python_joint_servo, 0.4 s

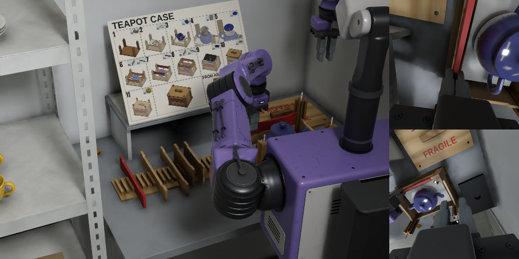R joints 132 13 31 53 3 -106 54, 625 -226 301, 0 0 -100, -9 -100 0, 18. L joints 107 -11 39 42 -11 -86 -21, 620 -7 99, 0 0 -100, -99 -14 0, 6. Torso joints 729. Base. Camera -890 628 1133, 80 -24 -54, -28 -96 1
right.servo_j([2.311, 0.233, 0.540, 0.919, 0.051, -1.851, 0.934])
right.gripper.move(0.018)
left.servo_j([1.868, -0.197, 0.688, 0.725, -0.196, -1.499, -0.369])
left.gripper.move(0.006)
torso.move(0.729)
base.move(0.000, 0.000, 0.000)

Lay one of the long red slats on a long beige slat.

right.servo_j([2.312, 0.234, 0.540, 0.920, 0.051, -1.851, 0.934])
left.servo_j([1.871, -0.195, 0.687, 0.734, -0.199, -1.493, -0.368])
left.gripper.move(0.024)
